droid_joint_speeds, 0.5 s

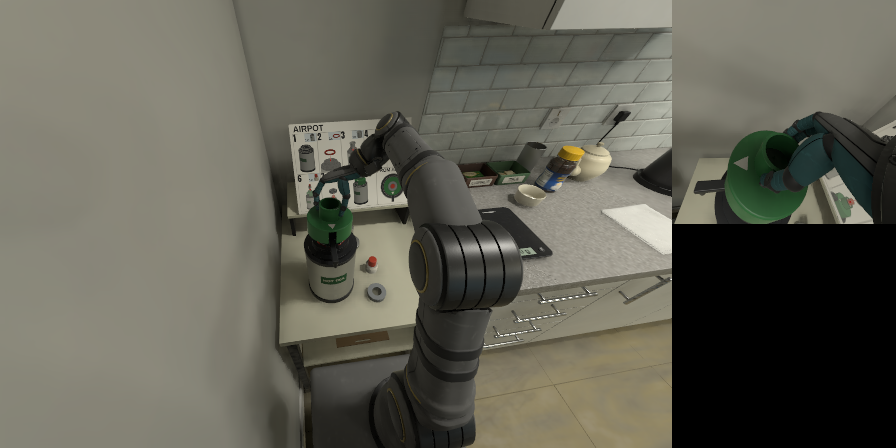R joints -3 12 -9 84 45 87 -59, 441 108 1109, -35 21 -91, 53 85 0, 44, tips 12 9 105, 18 66 105, 3 66 105. Torso joints 505. Base. Camera 20 148 1480, 70 -9 -71, -13 -99 0

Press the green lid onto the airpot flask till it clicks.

[-0.03, -0.08, 0.01, 0.17, -0.06, -0.18, -0.13, 0.64, 0.000, 0.000, 0.000, 0.000, 0.000, 0.000, 0.000, 0.000, 0.000, 0.000, 0.000, 0.000, 0.000]
